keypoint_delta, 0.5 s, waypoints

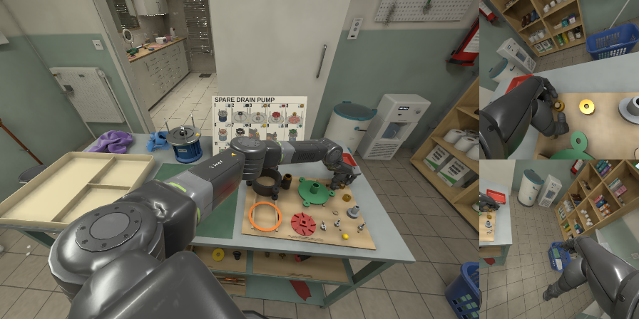R 500 118 -57, 0 100 0, 71 0 71, 96, tips 15 -12 123, 21 106 124, 4 106 125, -13 107 122, -28 104 102. L 401 561 462, 6 99 -15, -93 0 -38, 20, tips 16 -22 106, 17 -72 107, 6 -43 74, -10 -40 66, -21 -39 59. Base. Head 45 40. Camera 565, -1 66 75, 100 2 0

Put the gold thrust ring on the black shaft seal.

R500500500501500500501501500 L500501500508500504490500496t501495500i501508500m500500501r500500500l500500499 B500500500
